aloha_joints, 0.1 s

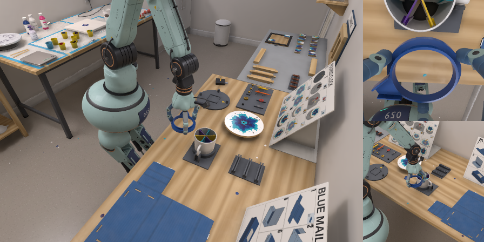R joints 28 12 130 5 31 99, 307 -169 128, 0 -1 -100, -65 -76 1, 93, tips 0 -54 147, 48 27 147, -47 27 146. Torso joints 286. Base. Camera 456 -840 737, -17 73 -66, 97 24 1
[0.481, 0.214, 2.266, 0.093, 0.542, 1.722, 0.65, 0.000, -0.054, 0.147, 0.048, 0.027, 0.147, -0.047, 0.027, 0.146, 0.286, 0.000, 0.000, 0.000]

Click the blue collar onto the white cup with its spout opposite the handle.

[0.438, 0.317, 2.084, 0.071, 0.620, 2.023, 0.55, 0.000, -0.024, 0.142, 0.007, 0.005, 0.135, -0.007, 0.004, 0.134, 0.285, 0.000, 0.000, 0.000]
